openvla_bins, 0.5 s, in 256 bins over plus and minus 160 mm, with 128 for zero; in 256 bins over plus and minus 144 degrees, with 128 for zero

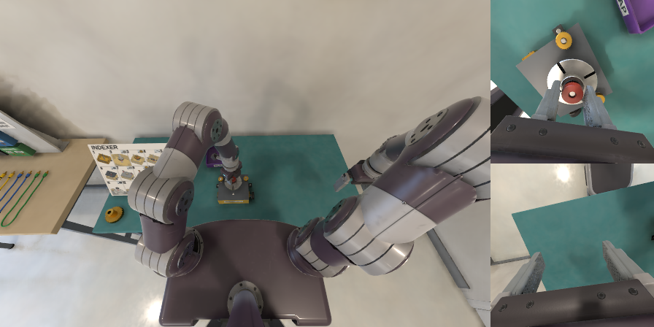R 391 87 605, 0 54 84, -100 0 0, 94. L -63 76 823, 0 54 84, 65 -64 41, 39. Base. Head 0 57. Camera 860, 0 -54 -84

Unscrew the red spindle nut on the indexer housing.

128 128 128 128 128 128 255 129 128 128 128 147 158 77 128 128 128 128 128
